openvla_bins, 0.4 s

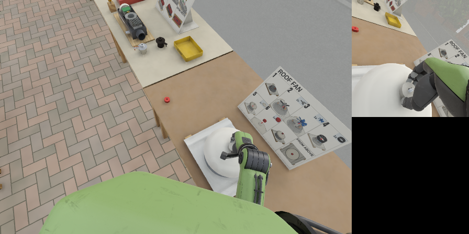R 245 127 720, 0 46 89, 28 -85 44, 31, tips 16 23 124, 24 69 125, 6 68 125, -10 43 56. Base. Camera 878, 0 -46 -89

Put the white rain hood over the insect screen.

128 130 131 128 128 128 43 127 127 127 128 128 128 128 128 128 128 128 128 128 128 128
